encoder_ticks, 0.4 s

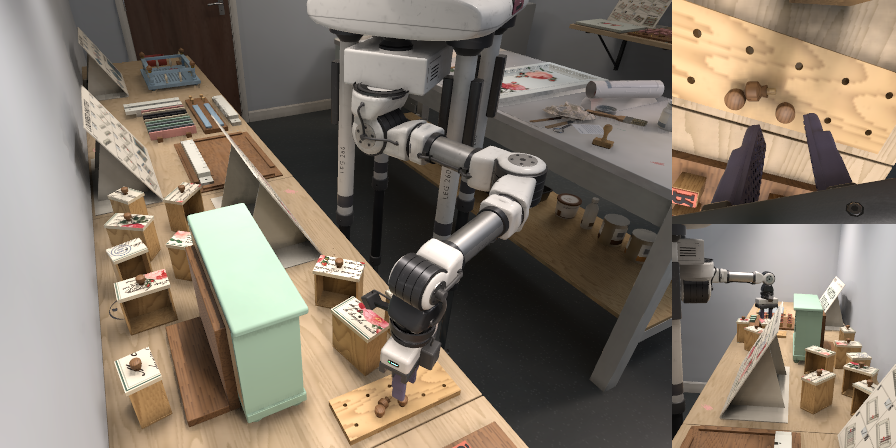R joints -76 91 92 93 89 88 78, 716 271 71, 0 0 -100, -100 9 0, 31. Torso joints 671. Base. Camera 1205 406 718, -73 -40 -55, -48 88 0
1182,3081,3093,3106,3065,3048,2937,31,671,0,0,2048

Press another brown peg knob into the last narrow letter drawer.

1181,3053,3125,3105,3096,3016,2936,31,671,0,0,2048
